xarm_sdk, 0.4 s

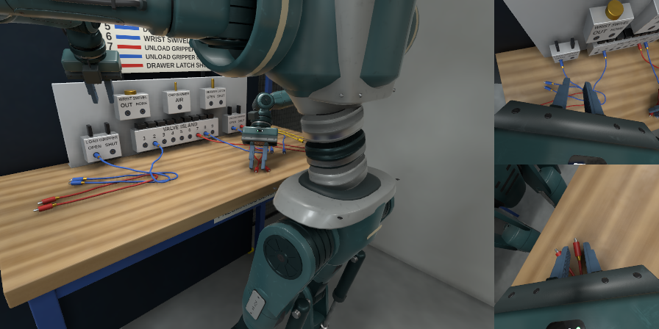R 277 -70 17, -37 44 -82, 77 64 -1, 26. L 485 285 228, 49 -23 -84, -43 -90 -1, 26. Base. Camera -289 499 345, 68 -63 -38, -67 -74 3
right.set_servo_cartesian([276.6, -69.6, 17.4, -179.6, -35.3, 129.5])
right.set_gripper_position(201)
left.set_servo_cartesian([484.7, 285.0, 227.8, -179.6, -32.7, -25.7])
left.set_gripper_position(201)
base.move(0.0, 0.0, 0.0)

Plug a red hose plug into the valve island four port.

right.set_servo_cartesian([277.4, -69.9, 16.6, -180.0, -35.0, 129.7])
right.set_gripper_position(0)
base.move(-0.1, 0.0, 0.0)
